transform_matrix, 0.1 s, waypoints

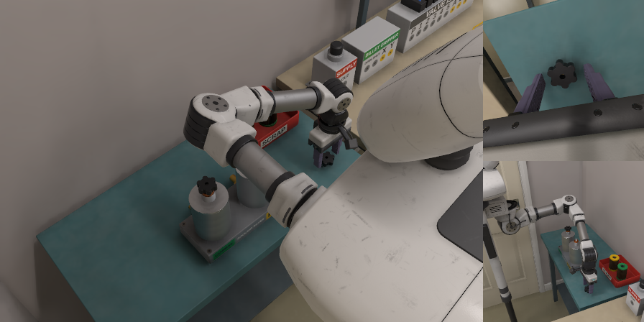R 540 -346 29, 0 0 -100, 7 100 0, 60. Base. Camera 63 400 1091, 46 -42 -78, -71 -70 -4
matrix: -0.997 0.075 -0.002 0.540 0.075 0.997 0.003 -0.346 0.002 0.003 -1.000 0.029; gripper: 0.060
base: 0.000 0.000 0.000

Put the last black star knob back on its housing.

matrix: -0.996 0.084 0.001 0.540 0.084 0.996 -0.001 -0.347 -0.001 -0.001 -1.000 0.019
